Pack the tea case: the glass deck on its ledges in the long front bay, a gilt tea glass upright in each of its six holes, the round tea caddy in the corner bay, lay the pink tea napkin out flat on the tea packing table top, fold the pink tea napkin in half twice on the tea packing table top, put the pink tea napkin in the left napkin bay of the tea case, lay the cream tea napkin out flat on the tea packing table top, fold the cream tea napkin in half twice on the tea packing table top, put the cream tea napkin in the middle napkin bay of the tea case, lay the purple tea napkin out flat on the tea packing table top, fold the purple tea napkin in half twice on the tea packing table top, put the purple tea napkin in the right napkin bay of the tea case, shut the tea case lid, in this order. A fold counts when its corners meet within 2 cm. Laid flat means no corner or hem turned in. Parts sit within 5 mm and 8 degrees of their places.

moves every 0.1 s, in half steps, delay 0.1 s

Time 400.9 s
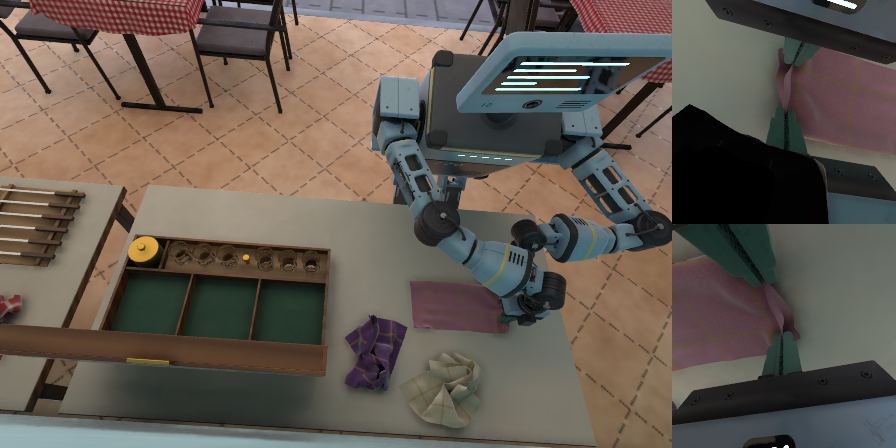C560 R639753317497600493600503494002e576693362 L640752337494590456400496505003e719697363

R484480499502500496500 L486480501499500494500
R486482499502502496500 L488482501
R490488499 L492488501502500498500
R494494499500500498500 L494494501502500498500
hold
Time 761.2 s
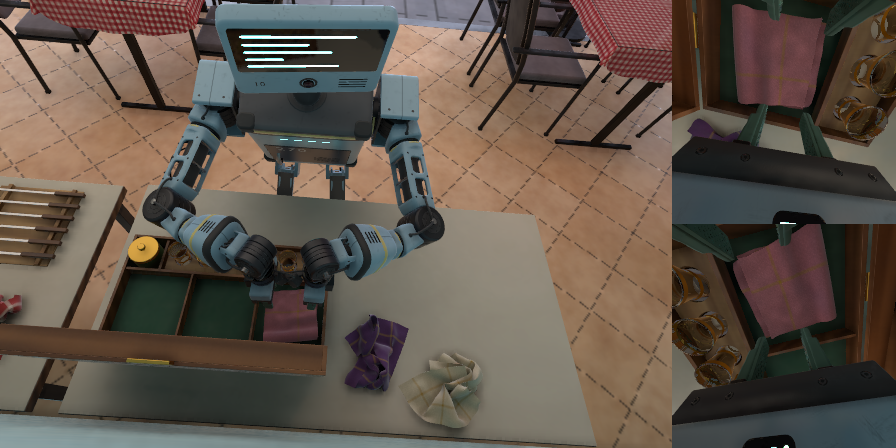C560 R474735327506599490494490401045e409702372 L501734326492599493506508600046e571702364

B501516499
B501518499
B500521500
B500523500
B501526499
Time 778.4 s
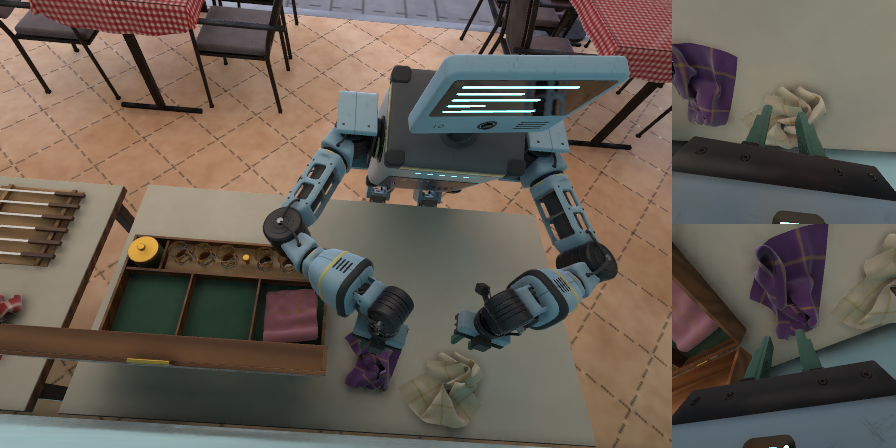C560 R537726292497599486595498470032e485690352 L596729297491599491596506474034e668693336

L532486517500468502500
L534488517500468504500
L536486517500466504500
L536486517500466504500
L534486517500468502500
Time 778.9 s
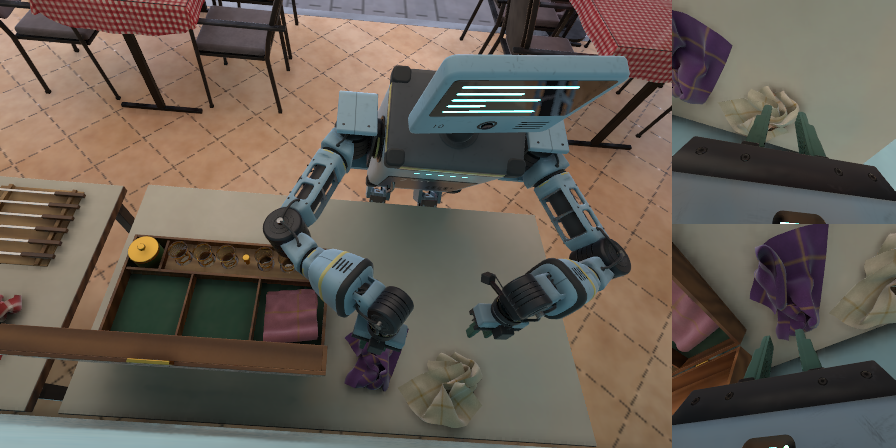C560 R537726292497599486595499470032e485690352 L607724303491599487599510508034e680693340

R504500496502500500500 L533484515500468502500e535482511
R507500491504500500500 L535482515500468504500e541472515
R513500483508502497500 L536484517500466504500e537478515
R518500476510502497500 L531486515500466504500
R526508472 L525490514498468504500
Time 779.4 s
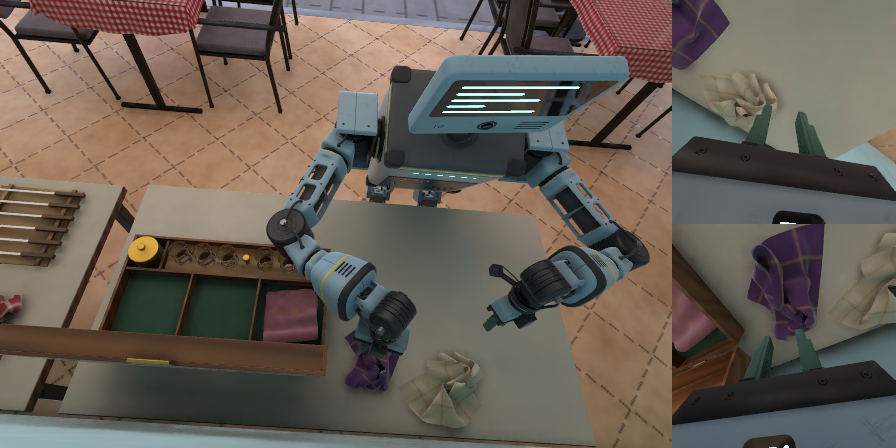C560 R538726290498599489595499469032e488690350 L615720307492599485592513536034e688689343

R532512471502500500500 L519490510499468506500
R534516475502502500500 L515492511499468506500
R536518477 L515490511497468506500
R538520479 L515492509497468506500
R538518479 L515494509497468506500
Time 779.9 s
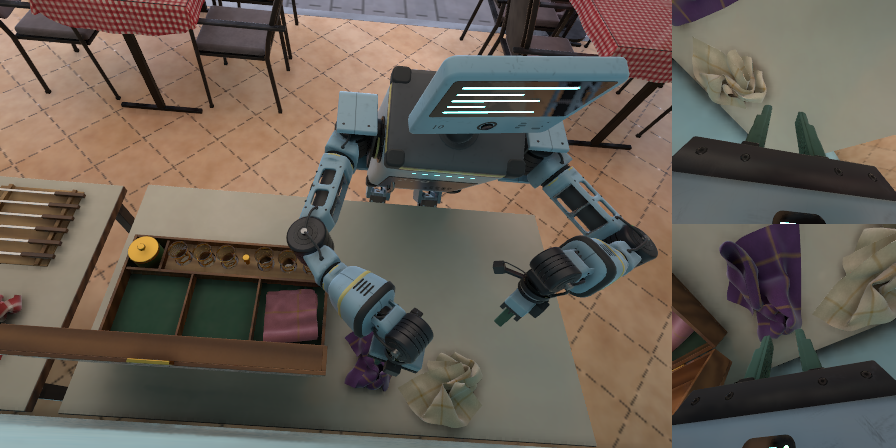C560 R548730283499600493595499468032e503690344 L621717310492598479574520564034e695689346

R538518477e545494488 L513494511497468508500
R538516475 L513494511497468508500
R540514475 L513494511497468506500
R540516477 L515492509499468506500
R536520479 L515492509499470506500e515492509
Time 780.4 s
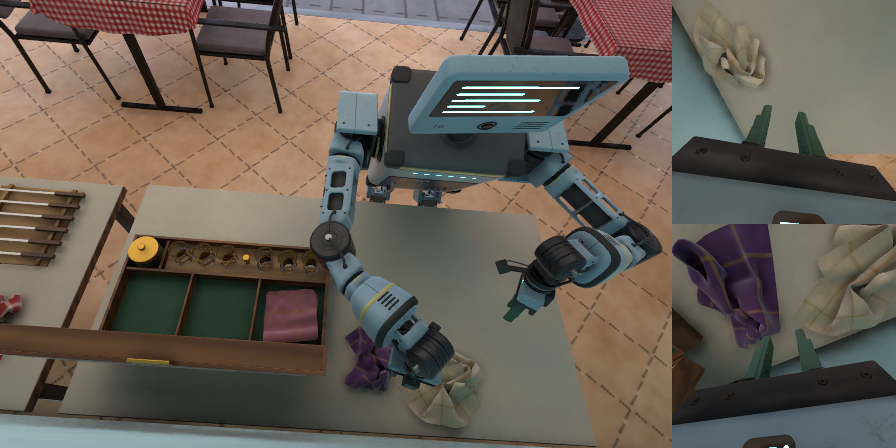C560 R559735276499600493595499468032e517689342 L625715313493596474549526583034e698689349

R531524481 L513492511497468506500e517480511
R521530488 L511490511497468508500e515474511
R512538495 L513490509497468508500e515482511
R504546500 L513494509497468506500
R500546500 L513492507497468506500
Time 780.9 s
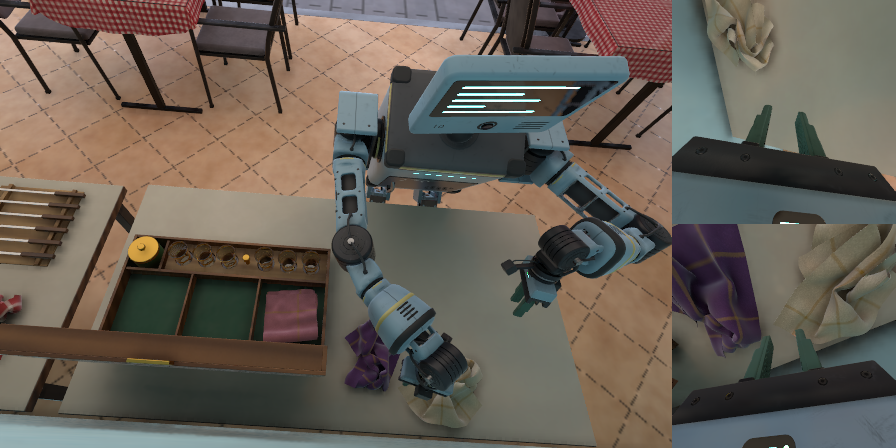C560 R565743273498600493595499468032e525693342 L628713316495595469520531593034e702685352

R498542498 L511494507497472506500
R500536498 L509496507499476506500
R500524500 L506496505498482504500
R498514502 L504498504500490502500
R498506500 L502500502500496500500
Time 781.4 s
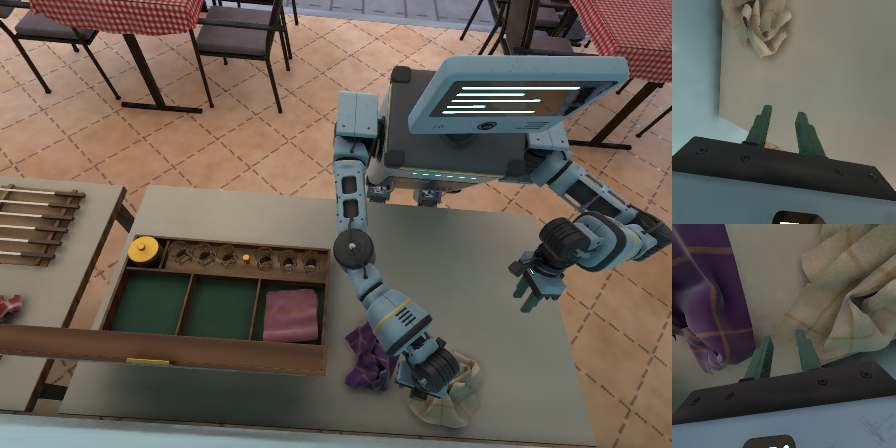C560 R565753273498600493595499468032e525697342 L631712317497594465497534594034e704685353

hold
hold
hold
R500502498500498498500
R500504496
R499508494502498500500
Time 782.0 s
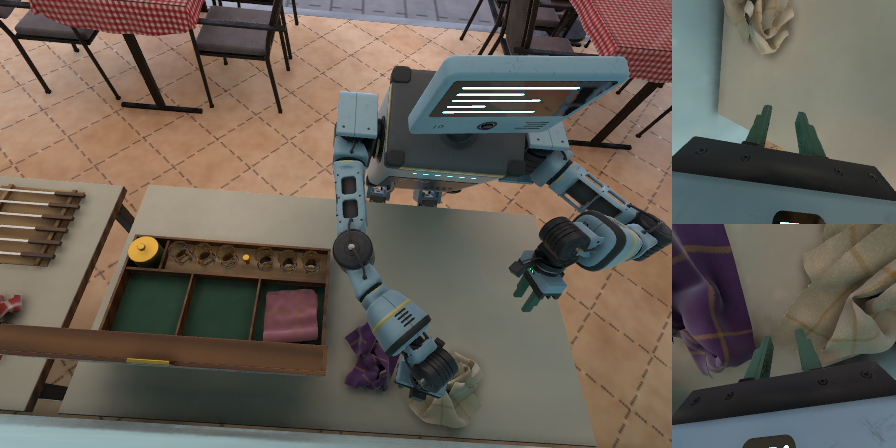C560 R564754273499600493595498469032e526697342 L631712317498594466496534594034e704685353

R501512492504496500500
R501514490504494500500
R499512492502494500500
R499508494502496500500
R500506496
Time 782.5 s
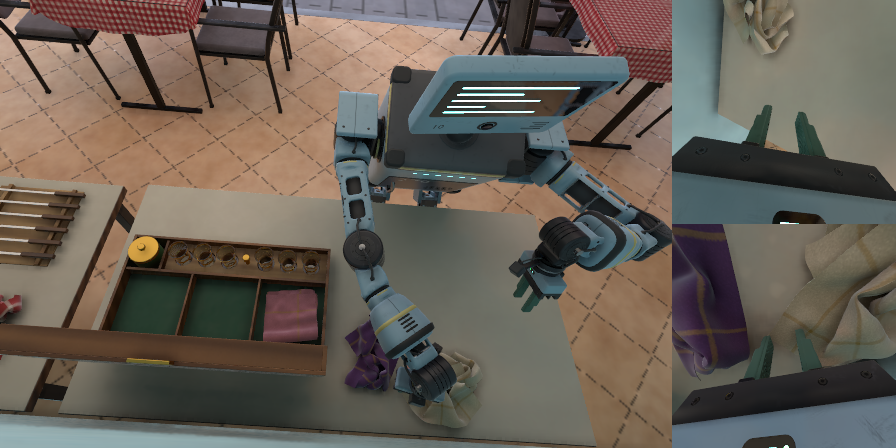C560 R565756271500600496596499472032e532697343 L631712317498594466496534594034e704685353

R502504498
hold
hold
hold
R498502500
R498506500
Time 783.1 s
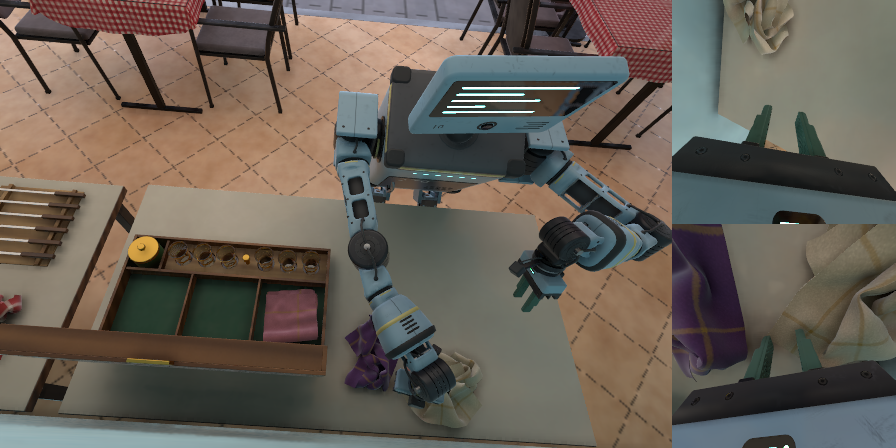C560 R564757270500600496596499473032e534697343 L631712317498594466496534594034e704685353

R500510500
R500512500
R500510500
L500500500
hold
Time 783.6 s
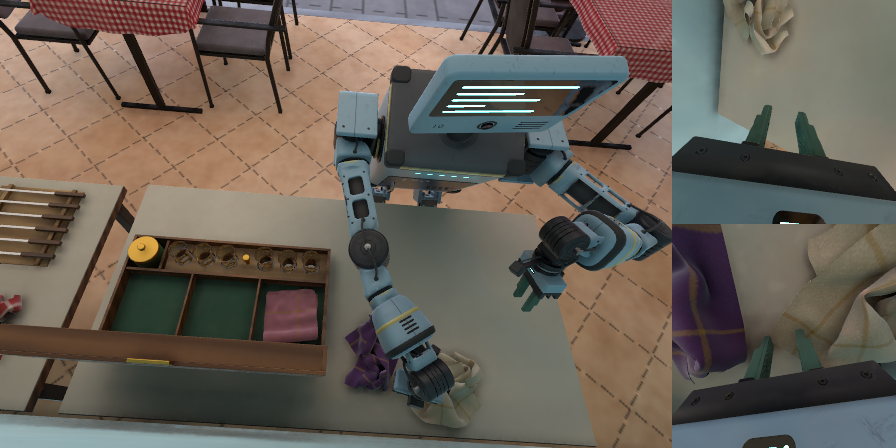C560 R564759270500600496596499473032e535697343 L631712318498594465496534594034e704685353

R500508500
R500506500 L500500498
hold
R500506500500500500494
hold
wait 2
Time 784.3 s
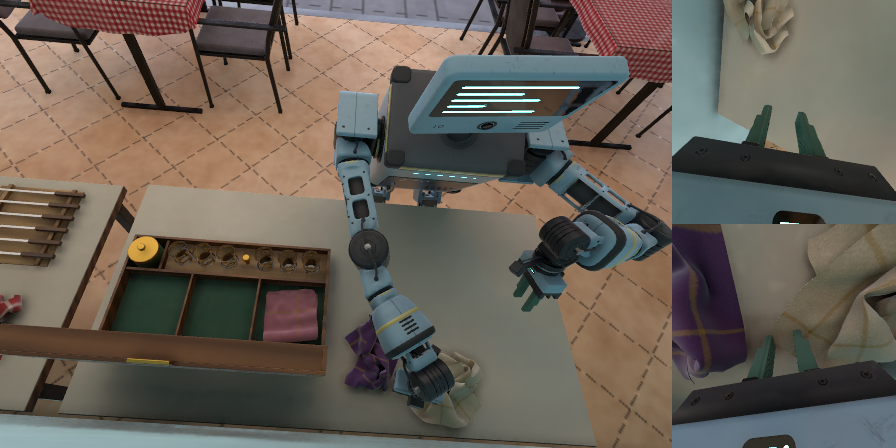C560 R564759270500600496596499473026e535697343 L631712317498594466496534594034e704685353

R500506500500500500496
hold
hold
hold
R500506500500500500496
hold
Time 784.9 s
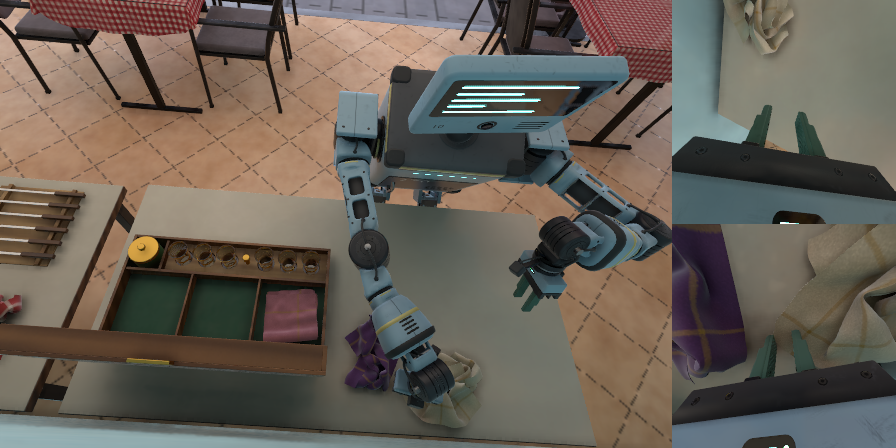C560 R564759270500600496596499473019e535697343 L631712317498594466496534594034e704685353

hold
hold
R500506500500500500496
hold
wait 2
R500506500500500500495
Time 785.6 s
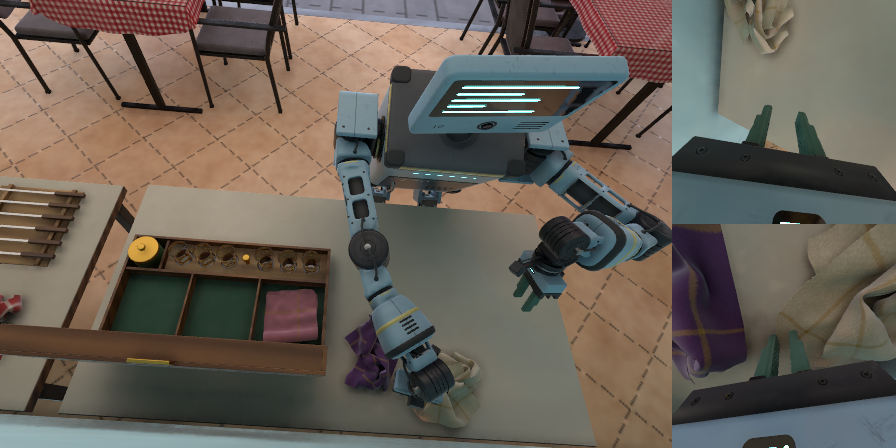C560 R564759270500600496596499473015e535697343 L631712318498594466496534594034e704685353

hold
hold
hold
R500508500500500500497
R500506500500500500506
R500506500500500500504
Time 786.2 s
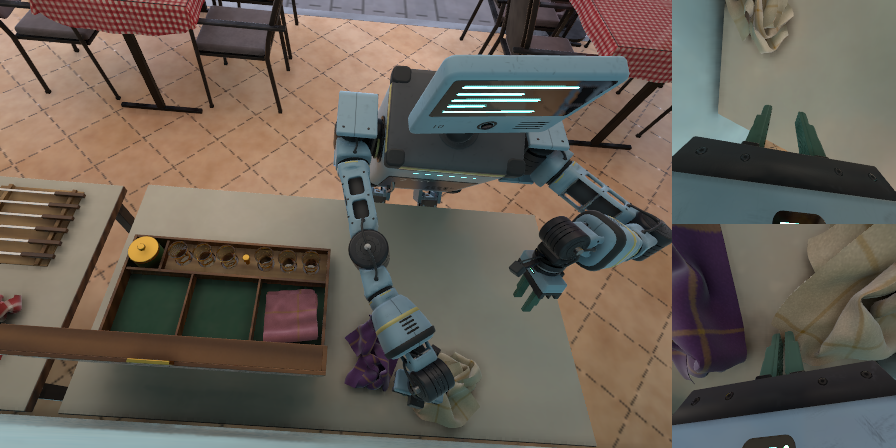C560 R564758270500600496596499473006e535697343 L631712318498594466496534594034e704685353

hold
R500506500500500500497
hold
hold
R500508500500500500505
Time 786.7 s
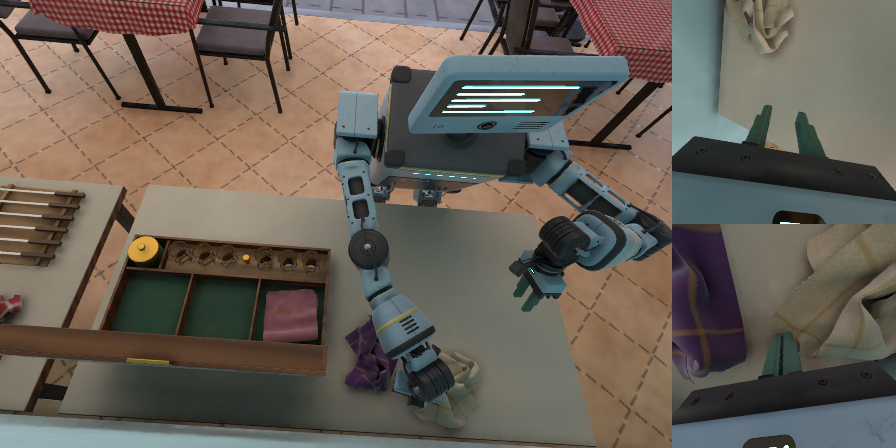C560 R564758270500600496596499473002e535697343 L631712317498594466496534594034e704685353

hold
R500506502500500500495
hold
hold
hold
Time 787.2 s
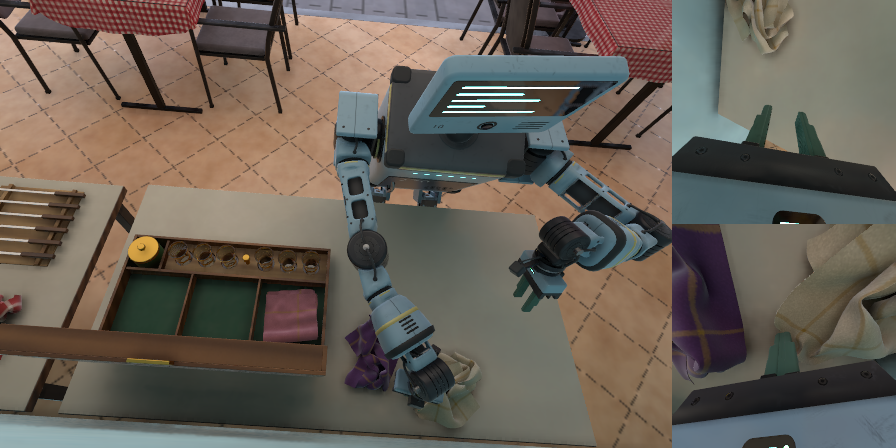C560 R564758270500600496596499473000e534697343 L631712317498594466496534594034e704685353

hold
hold
R498508500
hold
R498506500
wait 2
R500504500
R500502500
R498498500
R498494500500500500515
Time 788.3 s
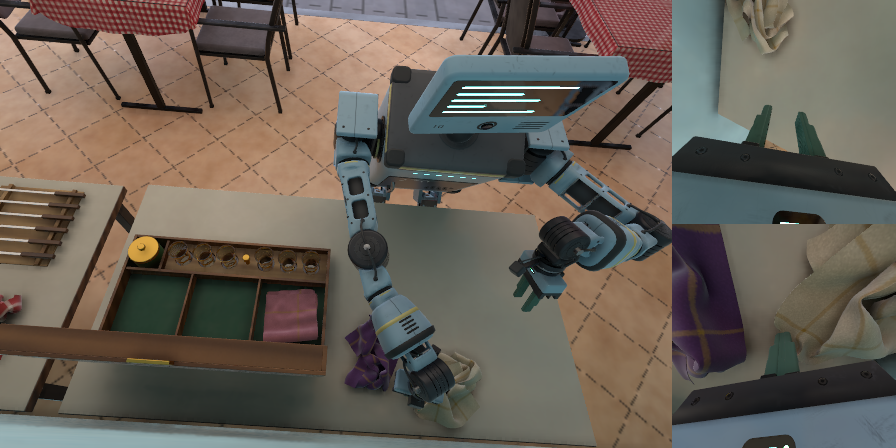C560 R565758270500600496596499473000e534697343 L631712317498594466496534594034e704685353

R500488502500500498500
R500486502500500496526
R500488502
R500492502502500496507
R500494500
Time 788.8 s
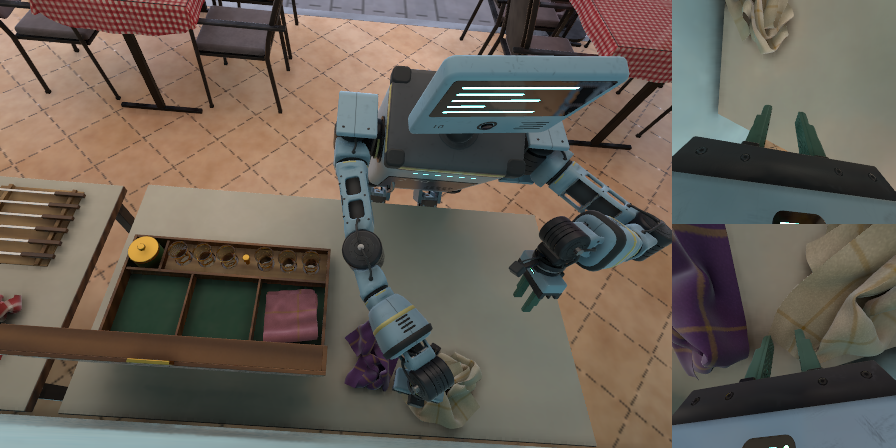C560 R565756271502600496596497473036e531697342 L631712317498594466496534594034e704685353

hold
hold
R500500500
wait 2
R500500500500502500500
R500500502500506500500
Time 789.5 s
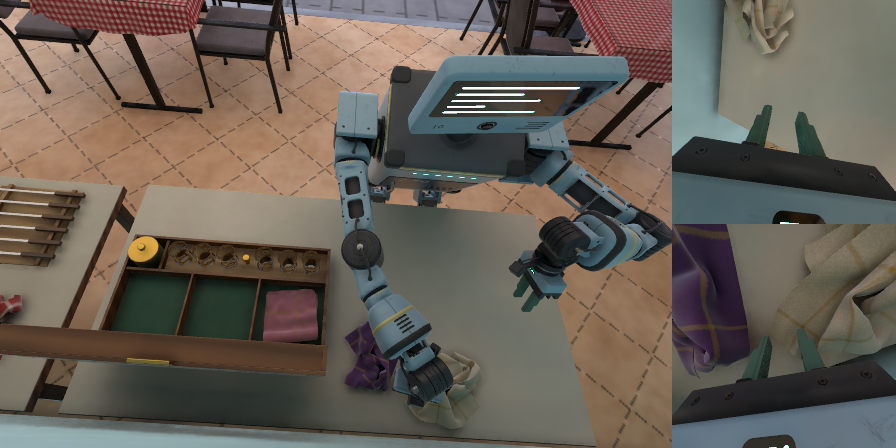C560 R564755270503600496596496473036e531697342 L631712317498594466496534594034e704685353

R500500502500514500500
R498500502500520500500
R498500502500524498500
R498500504500526498500
R498502504500528500500
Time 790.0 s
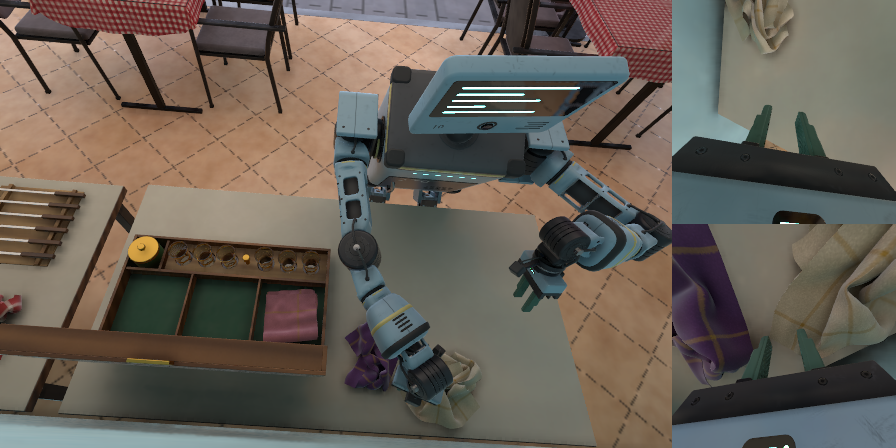C560 R564755271503600496589495455036e528698342 L631712317498594466496534594034e704685353

R498502504500528500504
R500502504502528500500
R500500502502528498500
R500500502500528498497
R498500502500528500500
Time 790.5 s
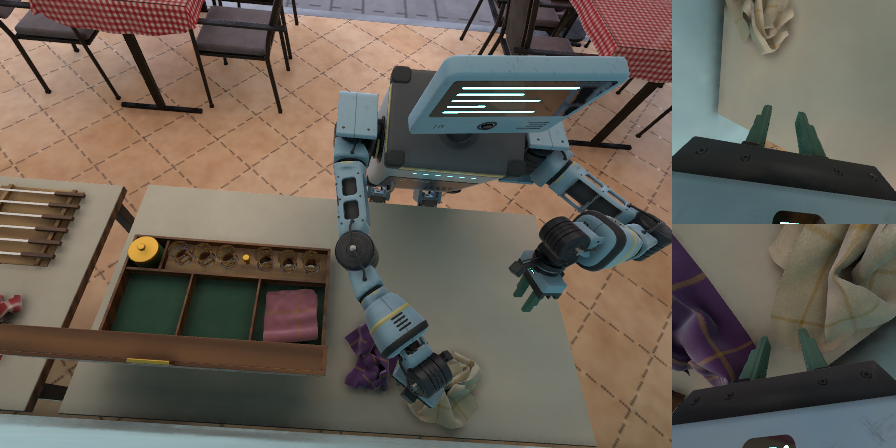C560 R564755272503600496575495434039e527698343 L631712317498594466496534594034e704685353

R500502504500526500500
R500504502500520500500
R500510500500512500500
R500514500
R500512500
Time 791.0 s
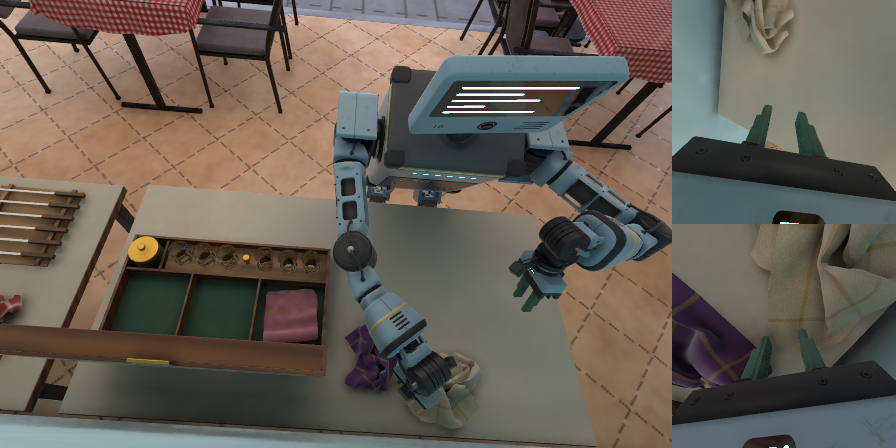C560 R564757273502600495562495422037e526700343 L631712317498594466496534594034e704685353

hold
R500502500
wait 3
R500502500
R500506500
R500510500
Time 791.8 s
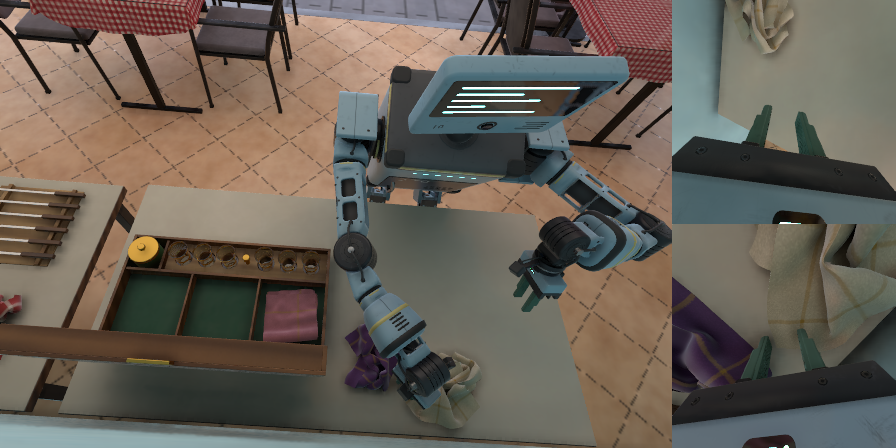C560 R564758273502600495562495422037e527701343 L631712317498594466496534594034e704685353

R500510500
R500510500
hold
R500508500
hold
R500506500
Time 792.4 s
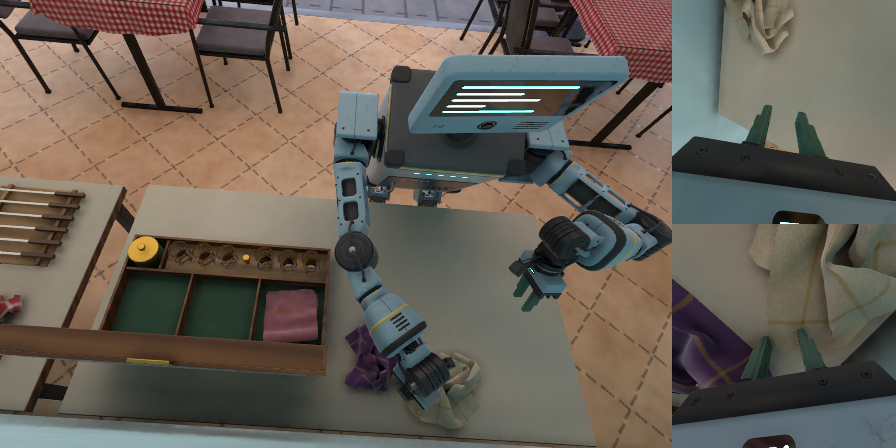C560 R564759273502600495562495422037e528701343 L631712317498594466496534594034e704685353

hold
R500506500500500500496
hold
hold
hold
R502506498498500498495
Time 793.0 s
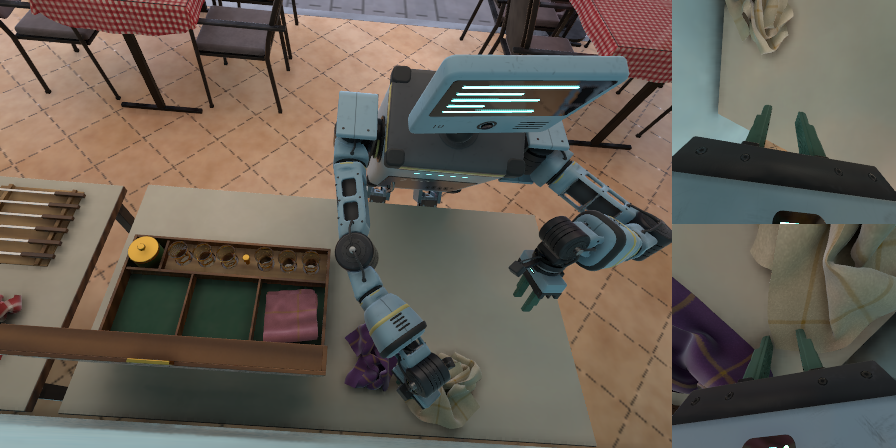C560 R563759273502600496562496422034e528701343 L631712318498594466496534594034e704685353

hold
R502504498500500498497
R502506498500500500490
R502504498498500500496
R502506498498500500505
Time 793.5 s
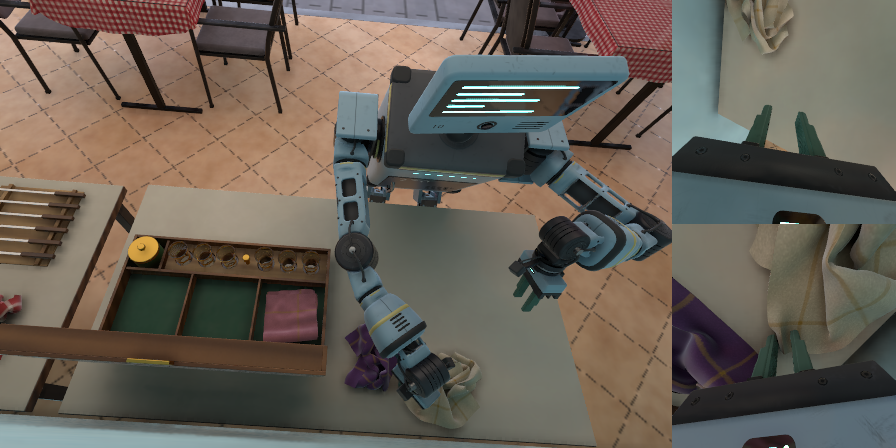C560 R564759273502600495563495422022e527701343 L631712317498594466496534594034e704685353

R500506500
R498506500500500500497
R498506500500500498490
R500506498
R500506500500502500505
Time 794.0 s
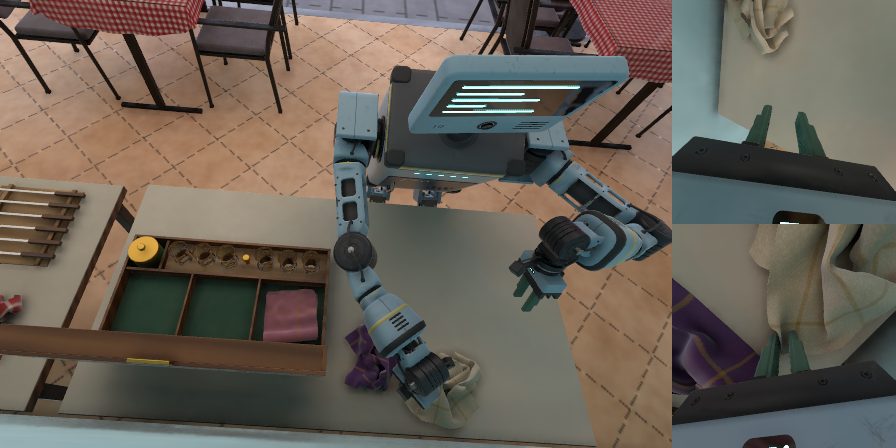C560 R564759273503600495563494422014e527701343 L631712318498594466496534594034e704685353

hold
hold
hold
R500506500500500500493
hold
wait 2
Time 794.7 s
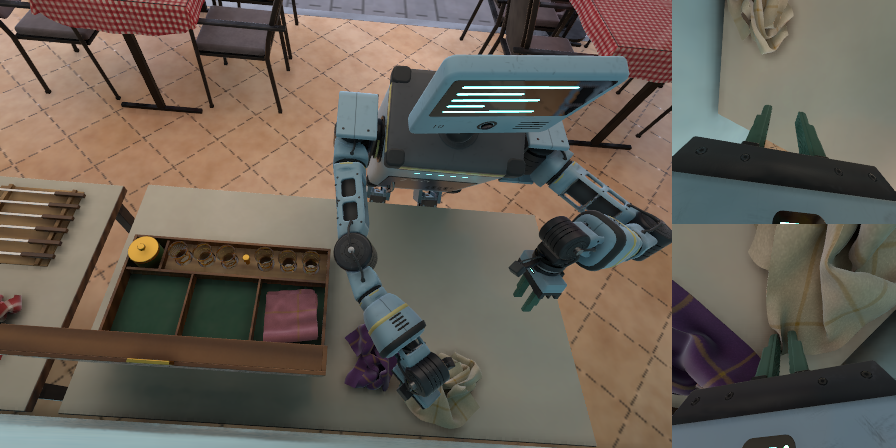C560 R564759273503600495562494422012e527701343 L631712318498594466496534594034e704685353

R498504500502500500497
R500506500502500500497
hold
hold
R498506500500500500497
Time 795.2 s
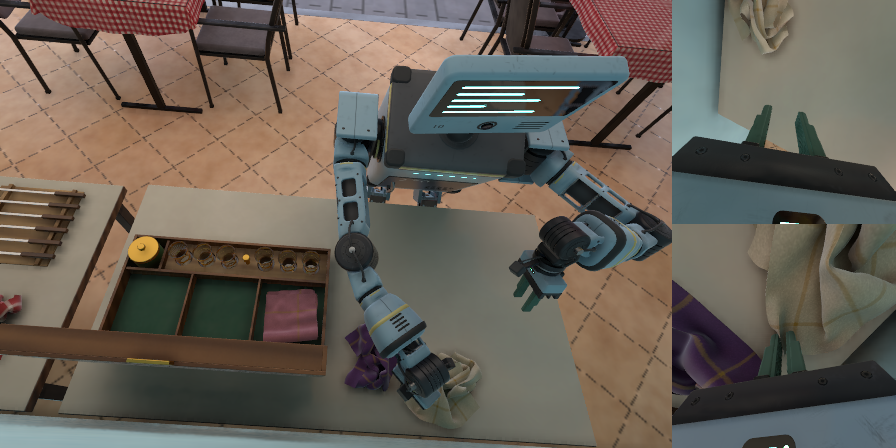C560 R564759273503600495562495422009e528701343 L631712318498594466496534594034e704685353

hold
R498506500500500500505
hold
R500506500500500502495
hold
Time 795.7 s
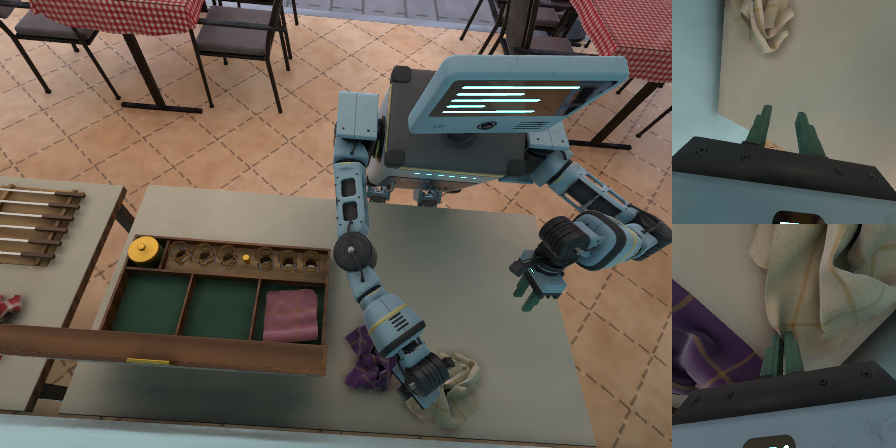C560 R564759273503600495562494422005e527701343 L631712318498594466496534594034e704685353

hold
hold
hold
hold
R500504500
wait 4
Re496490498
Re494482497
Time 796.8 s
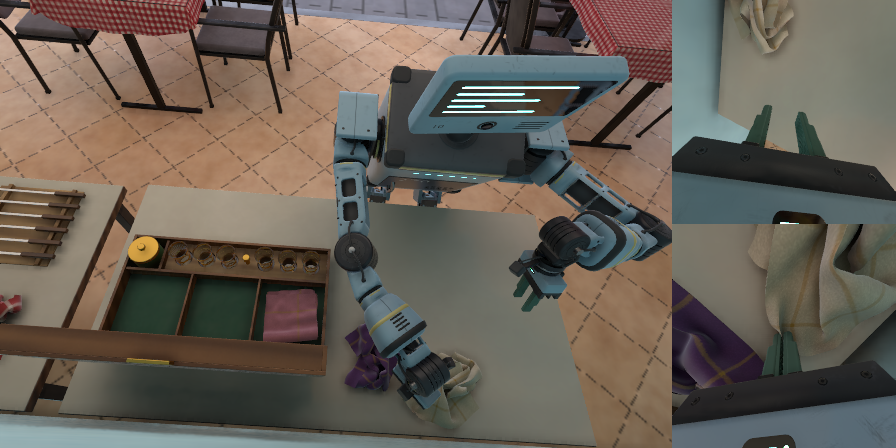C560 R564759273502600495562495422002e527701343 L631712317498594466496534594034e704685353

Re496482496
Re498482498
Re498482498
Re498482498
R500502500 L500502500500500502500
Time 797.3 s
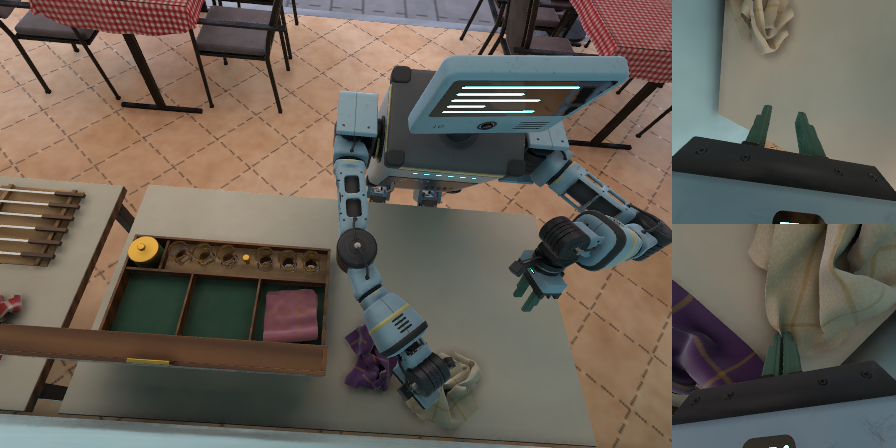C560 R564759273502600495562495422002e526696342 L631712317498594466496534594034e704685353

R500494502
R502480504 L500500498501498506500
R506464503500500502500 L498500498499496512500
R510452503500500504500 L498500498499496516500
R516444505501502506500 L498500498499496516500
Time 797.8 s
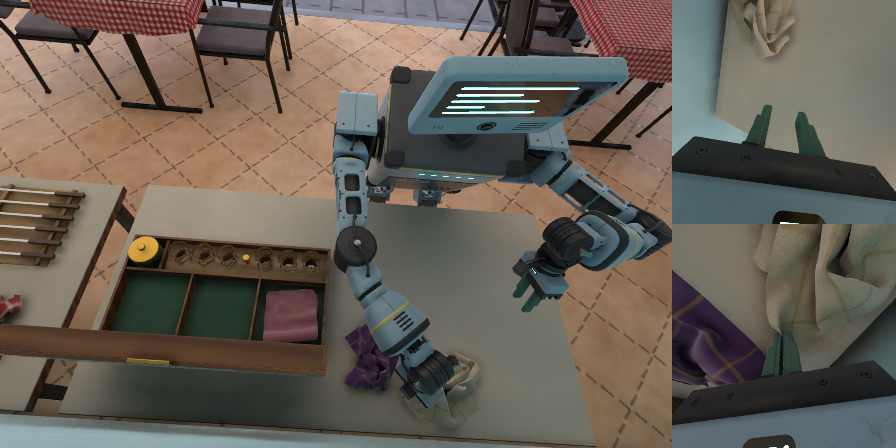C560 R565752273501600495562496422002e526691341 L631712317491593465491534594034e706687355

R519442506e510462499 L498502498500494518500
R519444506498500502500 L498502496500494518500
R521442506494500501500 L498502496500496518500
R525444508494500499500 L498502498500496518500
R525444508494500499500 L498500498500494518500
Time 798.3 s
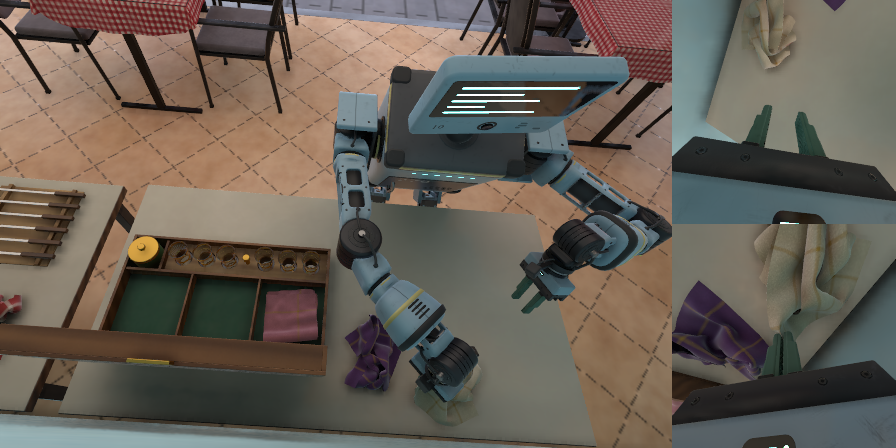C560 R570737275499600492562494422002e526683341 L630712316478591464482532593034e710689359

R525446508494500501500 L496502498500494518500
R523446508494500501500 L496502498500494520500
R525446508496500498500 L498502498500496520500
R523446508494500499500e504464504 L498502498500496518500
R523448510494500499500 L498502496500494518500
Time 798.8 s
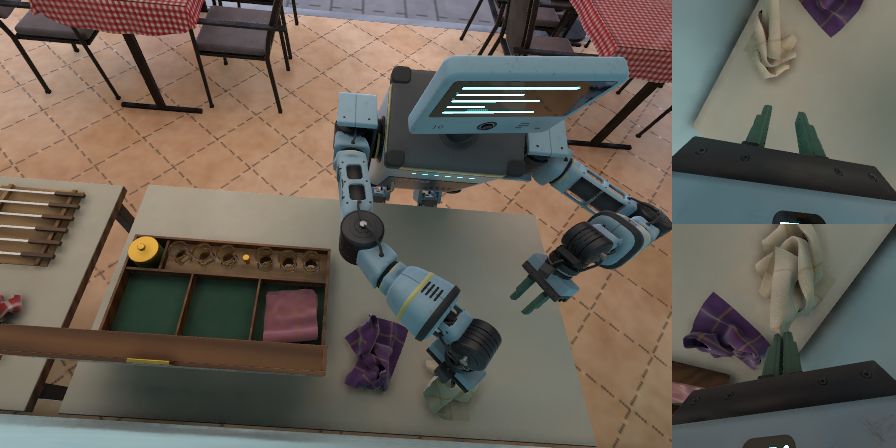C560 R577721278499599486562489422002e527673342 L629712316463585462471528591034e716692366

R521446510494500499500 L498502496500494518500
R519446508494500499500 L498502498500496518500
R515444509494498501500 L498500498500496518500
R513442507496500500500 L498502498500494518500
R511444507496500500500 L496502496500494518500
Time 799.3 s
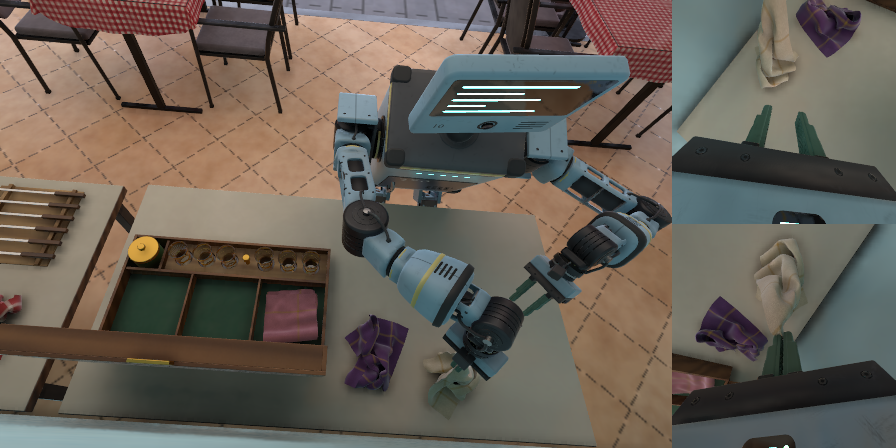C560 R582707280500598481562485423002e528667343 L629713315452578460463523590034e719694371

R508444505494500501500 L498502496498494518500
R506440505494500501500 L498502498498496518500
R505440508494500501500 L498500498500496518500
R505440508494500501500e507460513 L498500498500494518500
R503440506494500501500 L498502498500494518500e514496523
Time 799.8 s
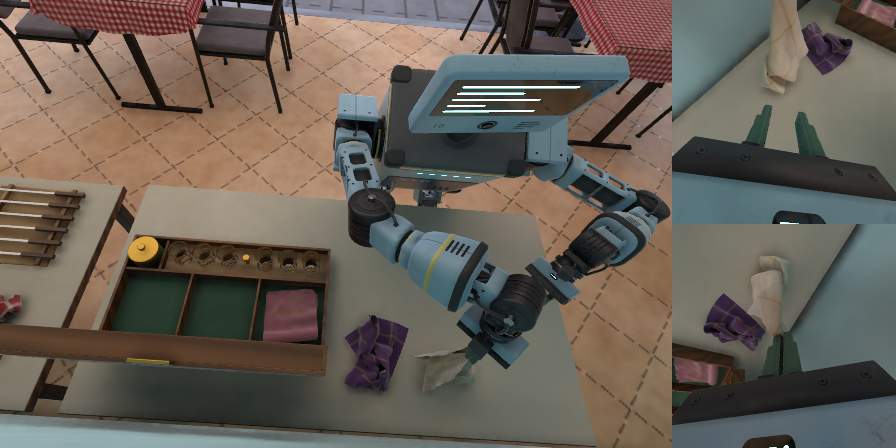C560 R584691282500597475562481424002e530659345 L628713314442569456455517587034e723696377

R503442506494500501500 L498502498500496518500
R503444508496500500500 L498500496500496520500
R503444508496500500500 L498500496500494520500
R503440508494500501500 L498500498500494518500
R505440508494500501500 L496502500500496518500
